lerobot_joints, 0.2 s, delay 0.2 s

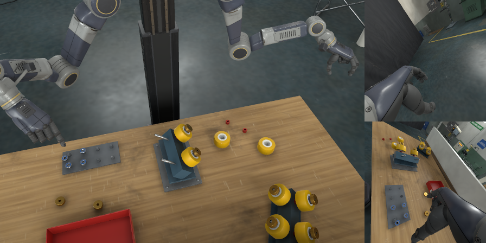R joints 74 43 -31 88 65 -112 -62, 390 -444 180, 0 0 -100, 71 70 0, 72, tips 15 -12 123, 16 105 124, 6 44 74, -10 40 66, -22 39 60. L joints 92 23 -18 85 23 -58 -15, 266 698 81, 19 16 -97, -49 -84 -23, 62, tips 15 -8 124, 24 -85 125, 6 -85 125, -10 -40 67, -21 -39 59. Torso joints 665. Base. Camera 1009 -188 870, -63 16 -76, 26 97 0
{"right_j1.pos": 74.3, "right_j2.pos": 43.4, "right_j3.pos": -30.6, "right_j4.pos": 87.5, "right_j5.pos": 64.6, "right_j6.pos": -111.8, "right_j7.pos": -62.0, "right_grip.pos": 75, "right_thumb_x.pos": 15.1, "right_thumb_y.pos": -12.3, "right_thumb_z.pos": 123.0, "right_index_x.pos": 15.6, "right_index_y.pos": 105.5, "right_index_z.pos": 123.8, "right_middle_x.pos": 5.9, "right_middle_y.pos": 43.7, "right_middle_z.pos": 74.3, "right_ring_x.pos": -10.2, "right_ring_y.pos": 40.1, "right_ring_z.pos": 65.9, "right_little_x.pos": -21.7, "right_little_y.pos": 39.2, "right_little_z.pos": 60.0, "left_j1.pos": 91.6, "left_j2.pos": 22.7, "left_j3.pos": -18.1, "left_j4.pos": 84.8, "left_j5.pos": 23.4, "left_j6.pos": -58.1, "left_j7.pos": -14.6, "left_grip.pos": 64, "left_thumb_x.pos": 14.9, "left_thumb_y.pos": -8.3, "left_thumb_z.pos": 124.2, "left_index_x.pos": 23.7, "left_index_y.pos": -84.7, "left_index_z.pos": 125.1, "left_middle_x.pos": 6.2, "left_middle_y.pos": -85.0, "left_middle_z.pos": 124.8, "left_ring_x.pos": -9.6, "left_ring_y.pos": -39.8, "left_ring_z.pos": 66.5, "left_little_x.pos": -21.0, "left_little_y.pos": -39.4, "left_little_z.pos": 59.3, "t1.pos": 664.6, "forward.pos": 0.0, "left.pos": 0.0, "turn_left.pos": 0.0}

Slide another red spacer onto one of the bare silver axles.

{"right_j1.pos": 80.5, "right_j2.pos": 44.5, "right_j3.pos": -45.4, "right_j4.pos": 102.9, "right_j5.pos": 73.7, "right_j6.pos": -106.5, "right_j7.pos": -44.4, "right_grip.pos": 75, "right_thumb_x.pos": 14.9, "right_thumb_y.pos": -11.9, "right_thumb_z.pos": 123.1, "right_index_x.pos": 15.5, "right_index_y.pos": 105.6, "right_index_z.pos": 124.0, "right_middle_x.pos": 5.9, "right_middle_y.pos": 43.1, "right_middle_z.pos": 74.6, "right_ring_x.pos": -10.2, "right_ring_y.pos": 40.2, "right_ring_z.pos": 66.4, "right_little_x.pos": -21.0, "right_little_y.pos": 39.2, "right_little_z.pos": 60.8, "left_j1.pos": 91.5, "left_j2.pos": 22.7, "left_j3.pos": -18.1, "left_j4.pos": 84.8, "left_j5.pos": 23.4, "left_j6.pos": -58.0, "left_j7.pos": -14.6, "left_grip.pos": 65, "left_thumb_x.pos": 14.9, "left_thumb_y.pos": -8.8, "left_thumb_z.pos": 124.2, "left_index_x.pos": 23.7, "left_index_y.pos": -84.1, "left_index_z.pos": 125.1, "left_middle_x.pos": 6.1, "left_middle_y.pos": -85.2, "left_middle_z.pos": 124.8, "left_ring_x.pos": -9.7, "left_ring_y.pos": -40.3, "left_ring_z.pos": 66.1, "left_little_x.pos": -20.9, "left_little_y.pos": -39.3, "left_little_z.pos": 59.3, "t1.pos": 664.6, "forward.pos": 0.0, "left.pos": -0.1, "turn_left.pos": 0.0}
